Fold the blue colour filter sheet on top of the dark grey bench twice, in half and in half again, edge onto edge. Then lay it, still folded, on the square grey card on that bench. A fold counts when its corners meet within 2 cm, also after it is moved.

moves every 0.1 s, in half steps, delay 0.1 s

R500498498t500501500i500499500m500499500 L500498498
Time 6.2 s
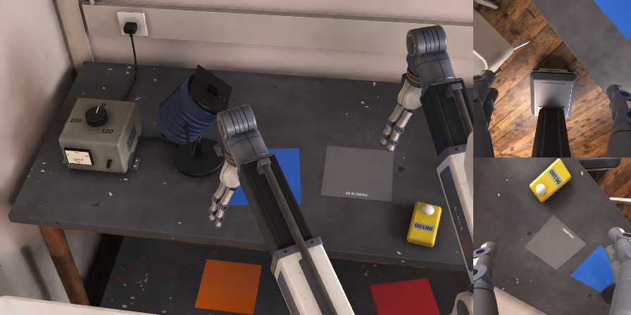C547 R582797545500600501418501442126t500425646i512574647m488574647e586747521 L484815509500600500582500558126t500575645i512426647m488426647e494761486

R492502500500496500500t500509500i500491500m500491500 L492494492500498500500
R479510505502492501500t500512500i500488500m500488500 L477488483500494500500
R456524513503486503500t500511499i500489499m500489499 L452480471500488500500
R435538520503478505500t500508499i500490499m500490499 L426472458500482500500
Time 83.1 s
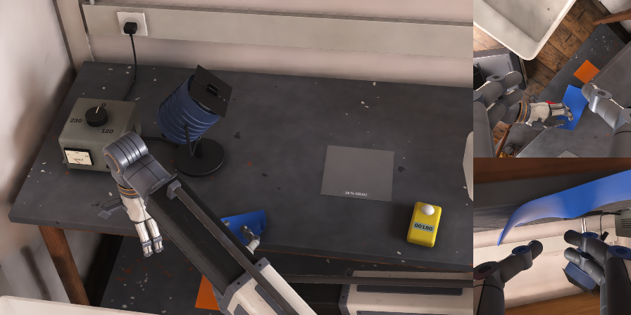C547 R478854523503531595401487508028t500478645i512523646m488523646e499828458 L433807483500600500456500590070t500545645i512457647m488457647e451753466

R501534520500506510500
R502534508501502506500
R503528503501502506500
R502518500
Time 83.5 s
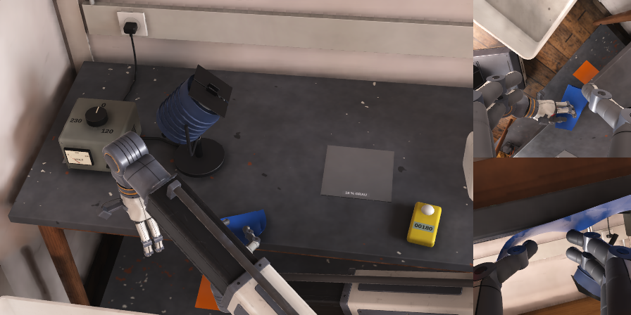C547 R478861526504530595402481511033t500474645i512525646m488524646e498834460 L433807483500600500456500590070t500545645i512457647m488457647e451753466

R502510500
R501504498499500502500
R502500500
hold
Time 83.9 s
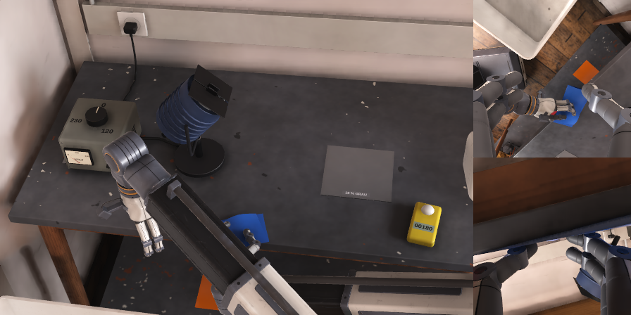C547 R478862526504531595403479511033t500474645i512525646m488524646e498835460 L433807483500600500456500590070t500545645i512457647m488457647e451753466

hold
hold
R502490500t500497500i500503500m500503500
R502482500t500494500i500505500m500505500
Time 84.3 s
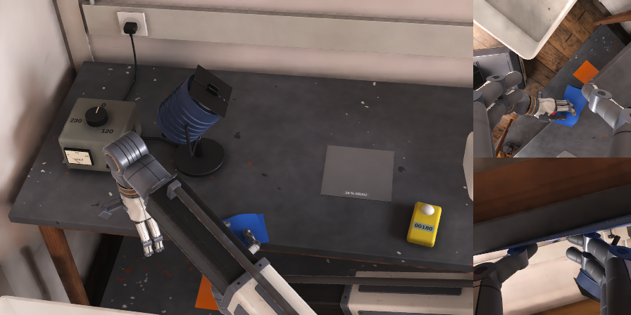C547 R478862526504531595403479511035t500473645i512525646m488525646e498835460 L433807483500600500456500590070t500545645i512457647m488457647e451753466

R502470501500498498500i500505500m500506500
R503464505500494498500i500504500
R505462511498488499500t500496500i500505500m500505500
R508468517493484498500t500496500i500505500m500505500
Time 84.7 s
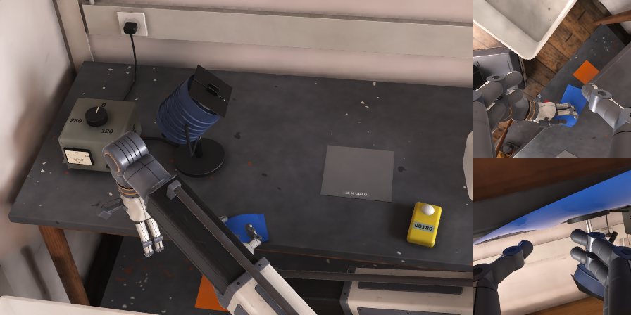C547 R478856527501532595402481507046t500468645i512531647m488531646e501829461 L433807483500600500456500590070t500545645i512457647m488457647e451753466

R510478524491478496500t500495500i500505500m500505500
R512490530490472494500i500504500m500504500
R511508528492474494500t500495500i500505500m500505500
R509520520495480495500
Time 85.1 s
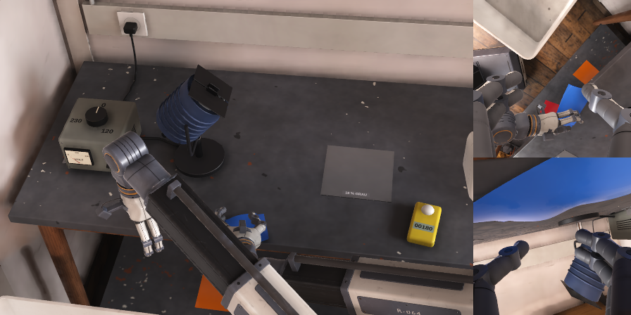C547 R480854533486538591402485492057t500463645i512536646m488536646e511824467 L433807483500600500456500590070t500545645i512457647m488457647e451753466

R505528513495486497500
R504528507498492499500
R503526503
R502520501500498500500
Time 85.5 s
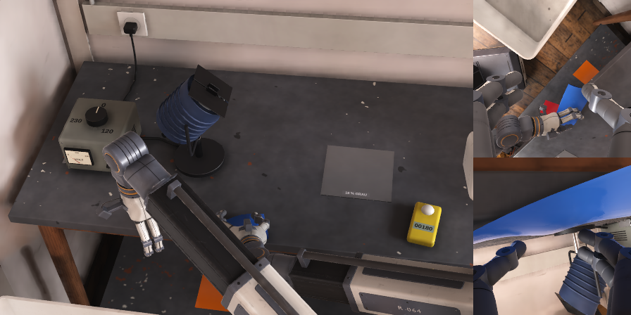C547 R480861535481540590402486486061t500460645i512539646m488539646e514828470 L433807483500600500456500590070t500545645i512457647m488457647e451753466

R502512500
R502506500
hold
hold
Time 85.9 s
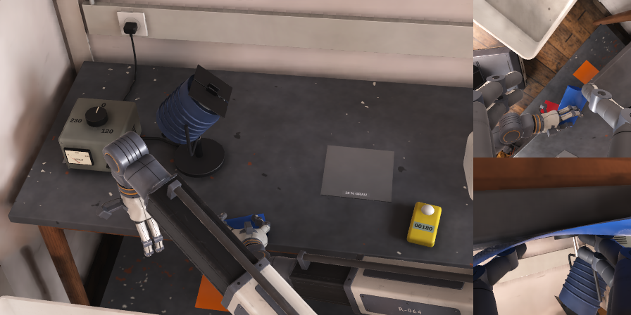C547 R480862535480540590402487485061t500461645i512539646m488539646e514830470 L433807483500600500456500590070t500545645i512457647m488457647e451753466

hold
Rt500499501
hold
R500502500497502505500t500497501i500502500m500502500
